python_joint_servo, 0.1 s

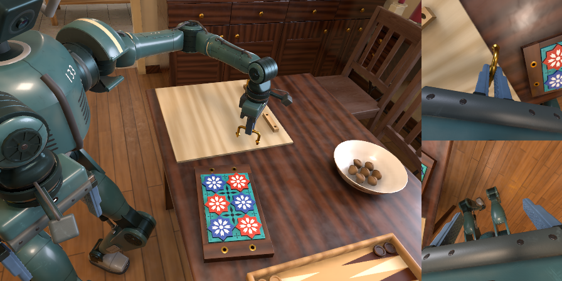R joints 114 56 -78 125 -60 107 -94, 310 -201 290, 0 0 -100, -18 -98 0, 110. L joints 74 68 -71 97 84 -94 24, 455 385 102, 0 0 -100, -8 -100 0, 10. Torso joints 306. Base. Camera 563 -331 701, -23 70 -68, 92 38 8
right.servo_j([1.987, 0.969, -1.363, 2.188, -1.041, 1.860, -1.636])
right.gripper.move(0.110)
left.servo_j([1.288, 1.180, -1.242, 1.695, 1.468, -1.649, 0.414])
left.gripper.move(0.010)
torso.move(0.306)
base.move(0.000, 0.000, 0.000)

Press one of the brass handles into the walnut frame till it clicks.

left.servo_j([1.269, 1.118, -1.229, 1.833, 1.466, -1.670, 0.883])
left.gripper.move(0.000)
